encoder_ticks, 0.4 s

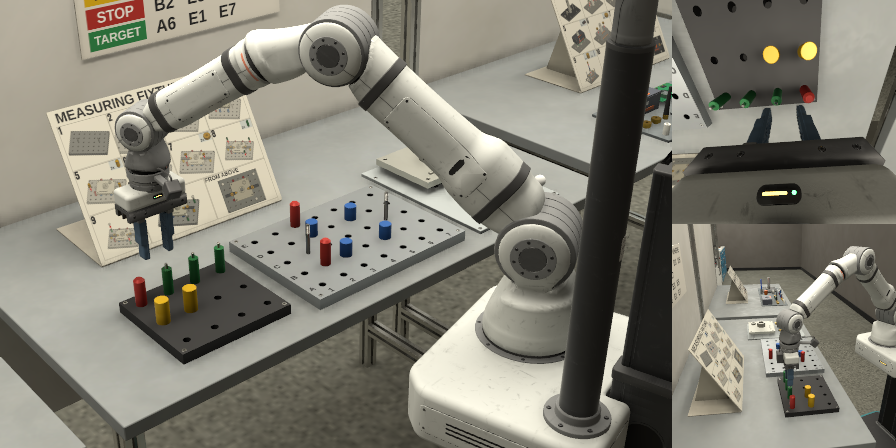R joints -15 44 78 0 58 30, 677 164 115, 0 0 -100, 26 97 0, 35. Torso joints 535. Camera -390 1185 949, 49 -72 -48, -83 -56 0
1878,2551,2939,2049,2703,2386,35,535

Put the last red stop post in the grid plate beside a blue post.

1841,2592,2893,2051,2705,2422,35,535
